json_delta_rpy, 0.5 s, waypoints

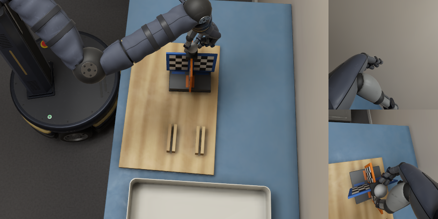R 535 -335 196, -36 -22 -91, 77 48 -42, 37, tips 15 21 124, 23 72 125, 7 72 125, -10 40 65, -21 39 58. L 553 89 355, 46 -88 11, -89 -46 2, 96, tips 15 12 123, 21 -106 124, 4 -106 125, -13 -107 122, -28 -104 102. Camera 369 -984 1375, 4 36 -93, 99 -15 -2

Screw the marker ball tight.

{"right": {"position": {"x": -3.8, "y": 1.0, "z": -0.5}, "rotation": {"roll": 0.0, "pitch": -0.3, "yaw": 62.9}, "thumb": {"thumb_x": 0.0, "thumb_y": 0.1, "thumb_z": 0.0}, "index": {"index_x": 0.0, "index_y": 0.1, "index_z": 0.0}, "middle": {"middle_x": 0.0, "middle_y": 0.1, "middle_z": 0.0}, "ring": {"ring_x": 0.0, "ring_y": 0.1, "ring_z": 1.4}, "little": {"little_x": 0.0, "little_y": 0.0, "little_z": 1.0}}, "left": {"position": {"x": -0.1, "y": 0.1, "z": 0.0}}}
